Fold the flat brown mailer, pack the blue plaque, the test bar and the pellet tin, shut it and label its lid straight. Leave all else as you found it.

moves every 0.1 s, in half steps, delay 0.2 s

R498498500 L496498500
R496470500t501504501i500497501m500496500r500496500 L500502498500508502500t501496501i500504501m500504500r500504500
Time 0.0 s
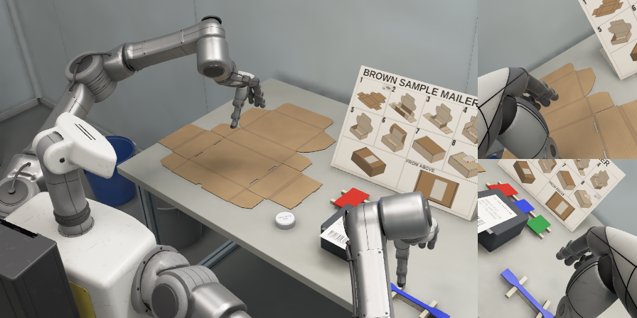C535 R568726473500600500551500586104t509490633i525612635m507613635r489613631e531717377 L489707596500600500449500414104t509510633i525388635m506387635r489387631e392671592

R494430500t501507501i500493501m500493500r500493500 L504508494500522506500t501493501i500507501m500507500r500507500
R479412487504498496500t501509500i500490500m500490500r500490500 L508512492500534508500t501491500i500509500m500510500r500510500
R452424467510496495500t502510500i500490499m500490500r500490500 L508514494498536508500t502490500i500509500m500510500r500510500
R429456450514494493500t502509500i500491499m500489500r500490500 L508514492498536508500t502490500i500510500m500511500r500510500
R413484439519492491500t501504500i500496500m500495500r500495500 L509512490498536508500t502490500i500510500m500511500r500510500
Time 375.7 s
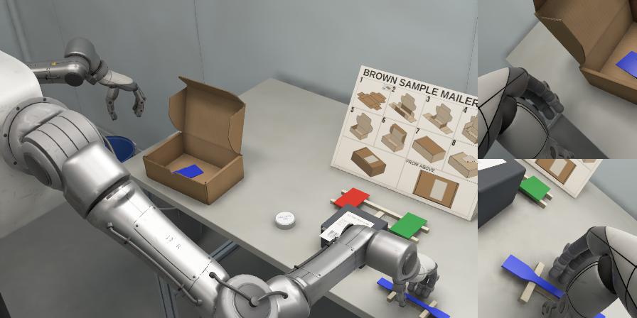C535 R573760480500600500571500570031t515527634i525574635m506574635r489574631e484692413 L396728643492600496411491455054t513484634i525414635m506414635r489414631e291674613

Rt500503500i500496500m500496500r500495500
Ri500496500m500496500r500495500
Rt500503500i500496500m500496500r500495500
Rt500503500i500496500m500496500r500495500
Rt500503500i500496500m500495500r500495500
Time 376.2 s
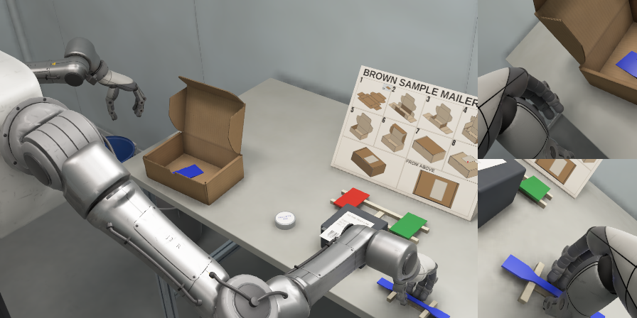C535 R573760480500600500571500570019t516532634i525567635m506568635r489566631e484692413 L396728643492600496411491455054t513484634i525414635m506414635r489414631e292674613

Rt500503500i500496500m500495500r500495500
Rt500503500i500496500m500495500r500495500
Rt500503500i500495500m500495500r500495500
R498496500t500499500i500495500m500495500
R498488500t500501500i500499500m500500499r500497500
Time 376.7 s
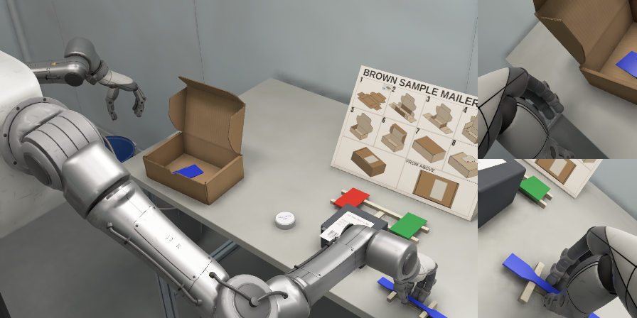C535 R573760480500600500571500570008t516536634i525561635m506560635r489558632e484692413 L396728643492600496411491455054t513484634i525414635m506414635r489414631e292674613

R496476498t501510497i499497498m500499499
R496450498t502519494i498493497m500497498
R498426500t502522492i498489495m500495497r500497498
R498406502t502520493m499493497
R498402502t502519493i498488495m499492496r500497499
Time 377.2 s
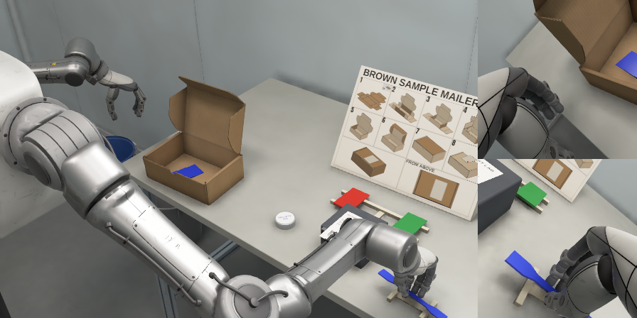C535 R572753480500600500571500570005t517538633i525560635m507559635r489555632e485691411 L396728643492600496411491455054t513484634i525414635m506414635r489414631e292674613

R496434500t502519494r500498499
R498472500t502519493
Rt502519493m500493497
Rt501519493
Rt501519493
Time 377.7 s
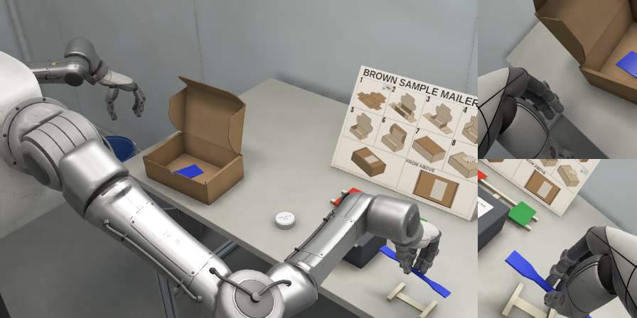C535 R572737481500600500571500570005t517538634i525559635m506559635r489554631e487683406 L396728643492600496411491455054t513484634i525414635m506414635r489414631e292675613

R496498498t501519493
R475496511t501519493
R440494535t501519493r500499500
R413494553500498500500t501519493
R401494561t501519493
R400496563t501519493r500498499
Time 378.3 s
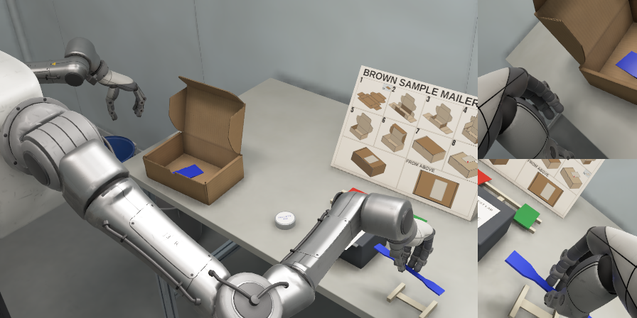C535 R567737484500600500571500570005t517538634i525559635m507559635r489554631e485685405 L396728643492600496411491455054t513484634i525414635m506414635r489414631e291674613

R403498561500498500500t501519493m499492496
R407496561t501519493
R407496561500498502500t501519493
R405494561500498502500t501519493
R402496563t501519493
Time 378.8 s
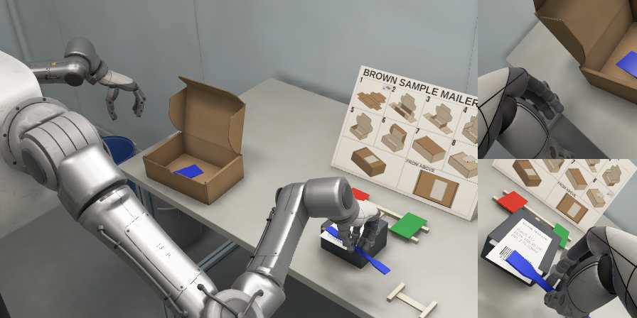C535 R543736500501600500570500571004t517538634i525559635m506558635r489554631e478694407 L396728643492600496411491455054t513484634i525414635m506414635r489414631e292674613

R402494563502496502500t501519493
R400494563t501519493
R399492561t500519493
R401492561500498500500t500519493
R402494563t500519493
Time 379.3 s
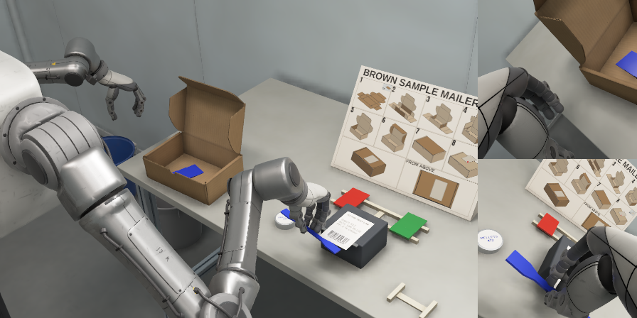C535 R515735518500600500569500573004t517538634i525559635m506558635r489554631e472706418 L396728643492600496411491455054t513484634i525414635m506414635r489414631e292675613

R404496563t500519493r500499500
R404494563500498502500t500519493
R403494561t500519493
R405494561500496500500t500519493
R406494565t500519493
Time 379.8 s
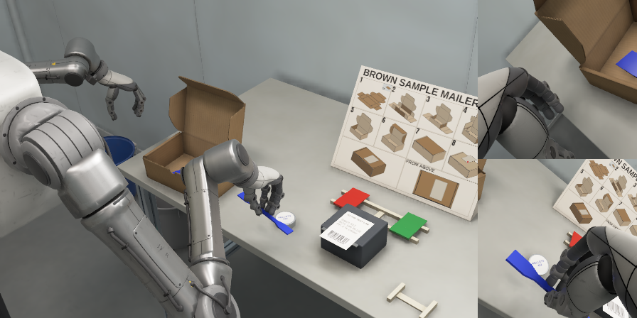C535 R493734533500600500568500573004t517538634i525559635m506558635r489554631e467715431 L396728643492600496411491455054t513484634i525414635m506414635r489414631e292675613

R412496571t500519493i498489496r500499499
R419494582500498502500t500519493e479514599
R435498591500496502500t499519493r500499499
R451502597t499519493
R458506604500496500500t499519493
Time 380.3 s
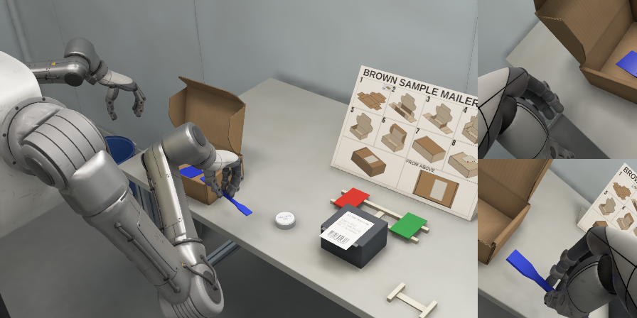C535 R470733551500600500567500574004t517538634i524560635m506558635r489552630e459722453 L396728643492600496411491455054t513484634i525414635m506414635r489414631e292674613

R460502606500496500500t499519493e492484602
R462502606502496500500t499518493e521466599
R464500604t499518493e545448595
R466498604502496502500t499518494i498487495e549436597
R468496604t498518494e521442597
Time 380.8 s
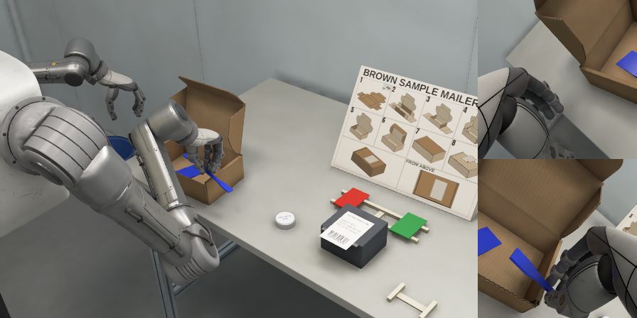C535 R458734578500600499564501577003t517539633i524560636m506557634r489552630e458718480 L396728643492600496411491455054t513484634i525414635m506414635r489414631e292675613

R466498606t498517494i498486494e487454595
R462500606504498500500t498517494m500493497e467462592
R468502580504496500500t497512495i499494498m500490495r500499500
R486500539t497512495i499493497
Rt497512496
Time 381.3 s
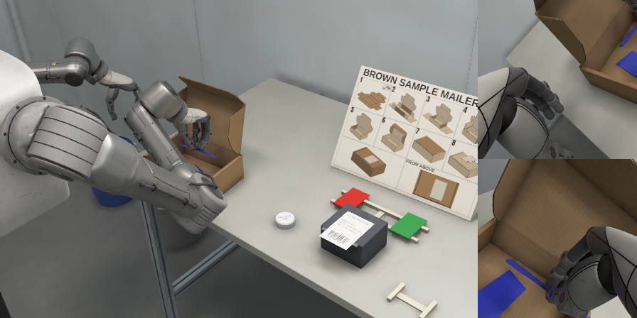C535 R449734606500600499563501578000t518544632i524554633m506557635r489552630e460705505 L396728643492600496411491455054t513484634i525414635m506414635r489414631e291674613

R504498494t496513496
Rt496513495r500499499
Rt496513495i498492497
Rt496513495m500490494
R502500498t496513495
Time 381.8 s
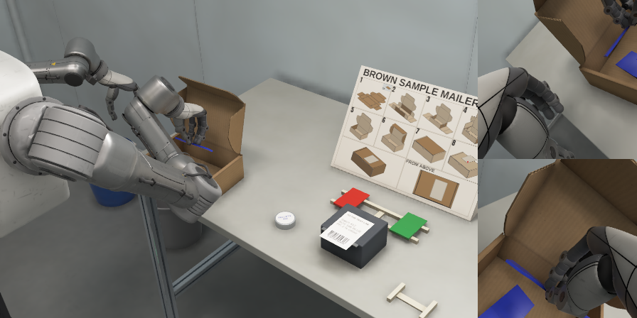C535 R447735611500600500562500579000t518544633i525554634m506557635r489551630e458703508 L396728643492600496411491455054t513484634i525414635m506414635r489414631e292675613

Rt496513495
Rt501516494m499498500r500502501
Rt501516493r500502501
Rt501516494
Rt501515494i498490496m500497499
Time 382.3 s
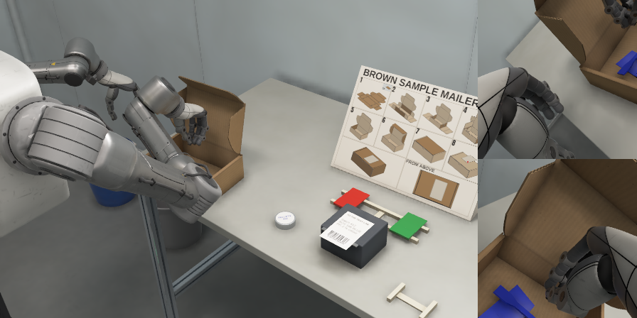C535 R447735612500600500562500579000t518545633i525554634m506552633r489551629e458704508 L396728643492600496411491455054t513484634i525414635m506414635r489414631e291675613

R503496490t501515494i498490496
R518496457500494500500t500509496i498494497m500501499r500503500
R534496420500490500500t500501500i499500500m501505501r500505501
R545496400500486500500t499492502i500508501m501508501r500509501
R548494398500486500500t499495502i500505501m500507502r500506501e557514409
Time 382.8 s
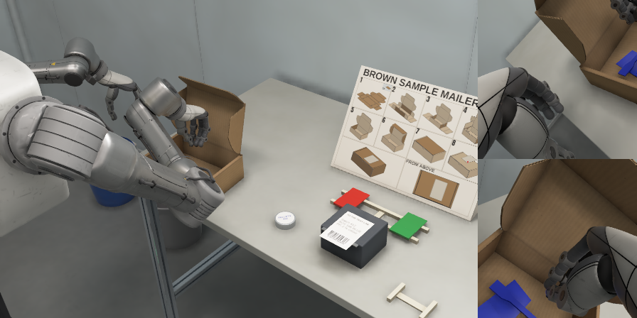C535 R449735607500600500560500580000t518546632i525555635m506553633r489554630e460705505 L396728643492600496411491455054t513484634i525414635m506414635r489414631e292675613

R548494398498484500500t499493501i500507500m500507501r500507500e559506405
R548494398498484500500t500498501i500502500m500503501r500502500e553502403
R551496401498486500500t499496500i500504500m500504500r500504500e552498399
R559498405498486500500t500499500i500501500m500501500r500501500
R573500414498484502500t499496500i500504500m500504500r500504500
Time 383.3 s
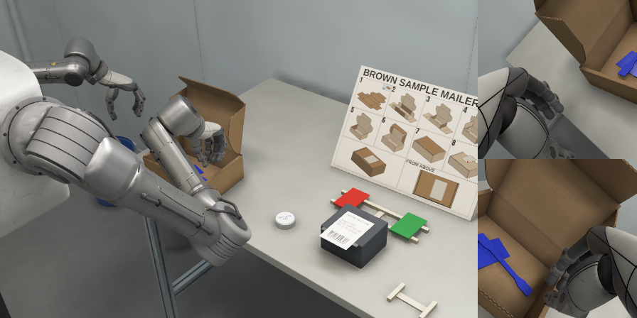C535 R461733581500600501549499587008t516538635i525563635m507563636r489563631e473709480 L396728643492600496411491455054t513484634i525414635m506414635r489414631e291674613

R586502425498484502500t500499500i500501500m500501500r500501500
R593504439500484502500t499496500i500504500m500504500r500504500
R597504447500484500500t500499500i500501500m500501500r500501500
R597504451500484500500t499496500i500504500m500504500r500504500e548446432
R599504451500486500500t500499500i500501500m500501500r500501500e546442436
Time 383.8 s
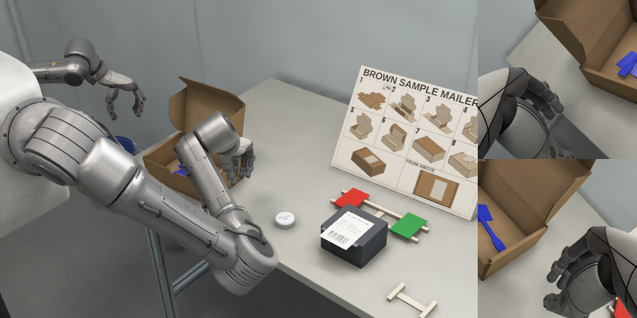C535 R481734562500600500536500593017t516534634i525567635m506567635r489568631e486703455 L396728643492600496411491455054t513484634i525414635m506414635r489414631e291675613

R601504451500486500500t499496500i500504500m500504500r500504500
R595506453500486500500t499494500i500506500m500506500r500506500
R560502469502490500500t499491500i500509500m500509500r500509500
R523498487t498490500i500510500m500510500r500510500
Rt498489499i500511500m500511500r500511500
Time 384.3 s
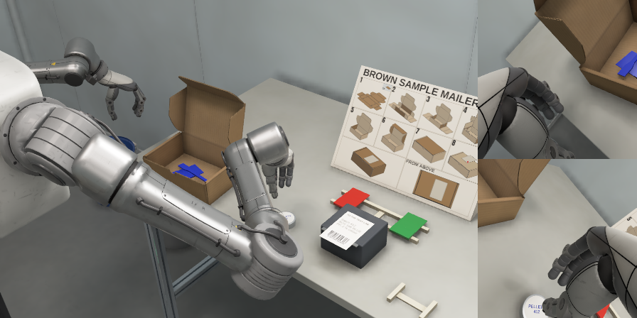C535 R506736551500600499523501597029t515528635i525573635m506574635r489574631e496689439 L396728643492600496411491455054t513484634i525414635m506414635r489414631e291675613

Rt498489499i500511500m500511500r500511500
Rt498489500i500511500m500511500r500511500
R498500498t498490500i500510500m500510500r500509500
Ri500506500m500506500r500506500
R496500496
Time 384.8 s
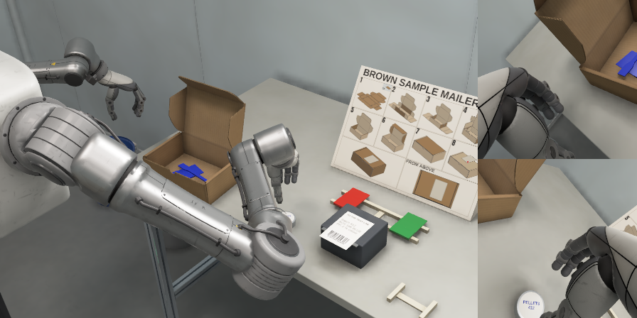C535 R507736550500600500523500597064t512511634i525591636m507591635r489592631e497688437 L396728643492600496411491455054t513484634i525414635m506414635r489414631e291674613

hold
R498500498
hold
hold
R500536502
R500574504
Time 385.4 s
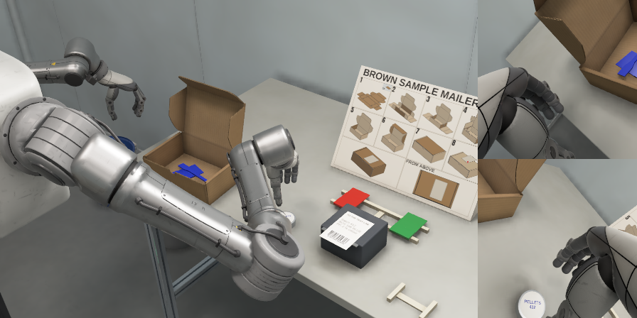C535 R507736550500600500523500597072t511507634i525595636m507595635r489596631e497688437 L396728643492600496411491455054t513484634i525414635m506414635r489414631e291675613

R500596504
R502590502
R500564500
R498536500
R498520500
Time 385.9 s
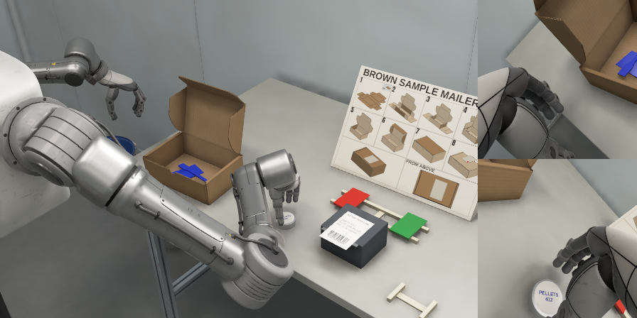C535 R507755551500600500523500597072t511507634i525595636m507595635r489596631e492695439 L396728643492600496411491455054t513484634i525414635m506414635r489414631e291675613

R498518500
hold
R500504498
hold
Rt501504500i500497500m500497500r500496500
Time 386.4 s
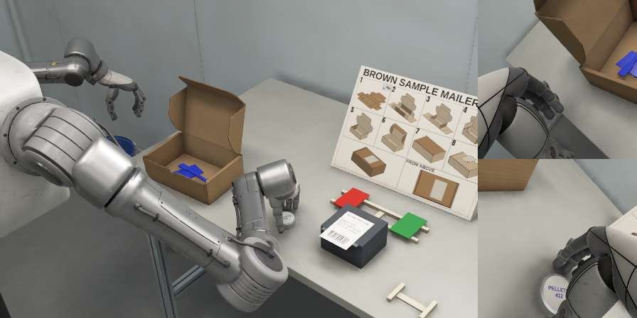C535 R507760552500600500523500597072t511507634i525595636m507595635r489596631e490698440 L396728643492600496411491455054t513484634i525414635m506414635r489414631e291674613

Rt501508500i500493500m500493500r500493500
Rt502510500i500490500m500490500r500490500
Rt502511500i500490500m500489500r500490500
Rt502510500i500490500m500489500r500490500
Rt500501500m500497500
Rt500506499i499498499m500498499
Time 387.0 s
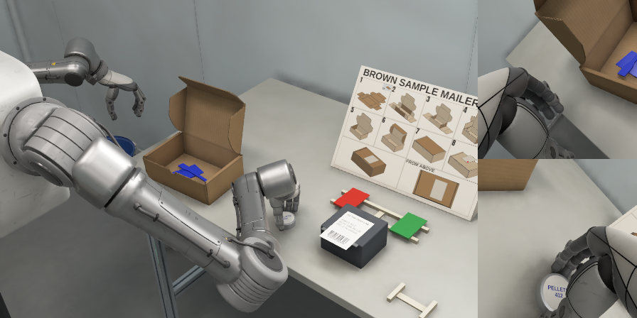C535 R507760552500600500523500597050t513517634i525583636m507585636r489584631e490698440 L396728643492600496411491455054t513484634i525414635m506414635r489414631e291675613

Rt501516497i499495499m500496498
Rt502523495i499492498m500494498
Rt501521496i499490498m500492498
R498492498t501522496i499487498m500488498r500497500
R498482498t501521496r500496499
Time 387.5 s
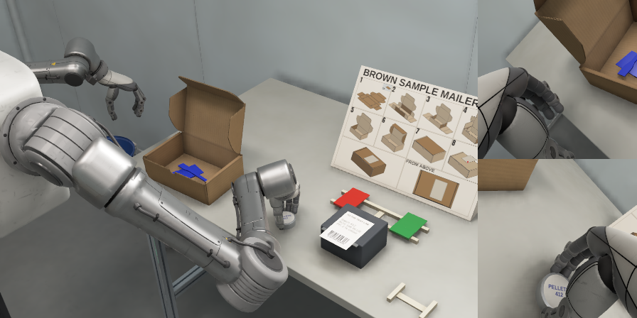C535 R507760552500600500523500597047t514520634i525581635m507585635r489579631e490698440 L396728643492600496411491455054t513484634i525414635m506414635r489414631e291675613

R498464498t501522496
R498440498t501523496i499489498
R498418498t501523495m500490497
R500400498t501524495
R500414498t501523495r500499500
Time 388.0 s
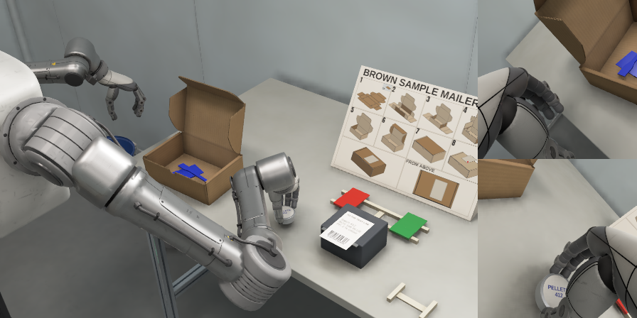C535 R507753552500600500523500597046t513519634i525579635m507584636r489577631e491696439 L396728643492600496411491455054t513484634i525414635m506414635r489414631e291675613

R500452500t501523495
Rt501523495
Rt501523495
Rt501523495r500498500
Rt501523495
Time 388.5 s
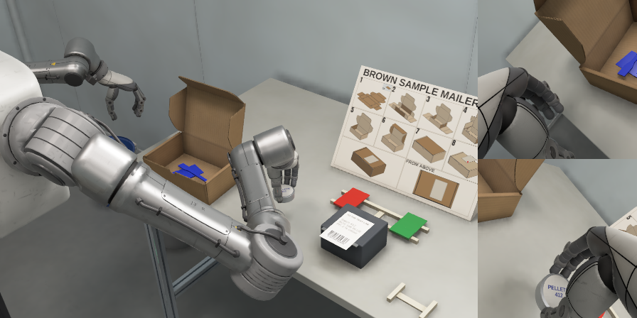C535 R507737552500600500523500597046t513519634i525579635m507584636r489577631e496689439 L396728643492600496411491455054t513484634i525414635m506414635r489414631e291675613

Rt501523495
R500496498t501523495
Rt501523495
Rt501523495
Rt501523495
Rt501523495
R494498502500498500500t501523495
R465496520500488500500t501523495
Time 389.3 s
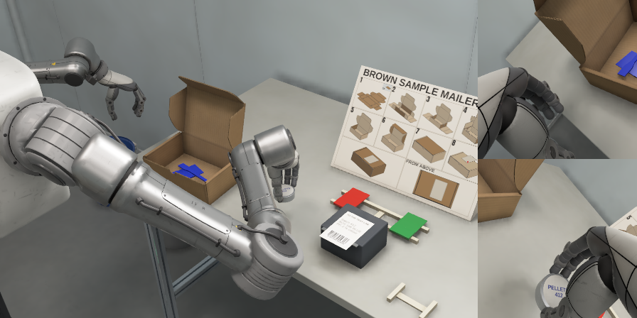C535 R507737552500600500523500597046t513519634i525579635m507584636r489577631e497689439 L396728643492600496411491455054t513484634i525414635m506414635r489414631e291675613

R434492540500476500500t501523495
R417492554500470500500t501523495
R415492555500468500500t500523495
R415492553500468500500t500523495
R417490554500468500500t500523495
